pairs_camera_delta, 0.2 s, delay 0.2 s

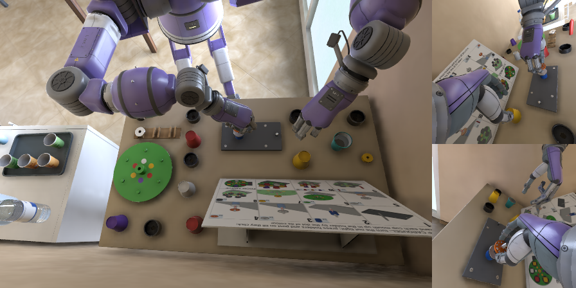R 68 -54 702, 12 38 92, 97 16 -19, 28, tips 16 25 124, 24 69 125, 6 67 125, -10 43 56. L 234 -48 591, 13 37 92, 74 -66 16, 40, tips 15 -20 125, 24 -74 126, 6 -74 126, -10 -40 66. Camera 721, -13 -37 -92

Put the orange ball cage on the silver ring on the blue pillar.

R: position x=+4 y=+11 z=+28 grip=-14 thumb thumb_x=+1 thumb_y=+16 thumb_z=-4 index index_x=-1 index_y=-8 index_z=-2 middle middle_x=+0 middle_y=-8 middle_z=-3 ring ring_x=+0 ring_y=+0 ring_z=+0 | L: position x=+0 y=+0 z=+0 thumb thumb_x=+0 thumb_y=+0 thumb_z=+0 middle middle_x=+0 middle_y=+0 middle_z=+0 ring ring_x=+0 ring_y=+0 ring_z=-1
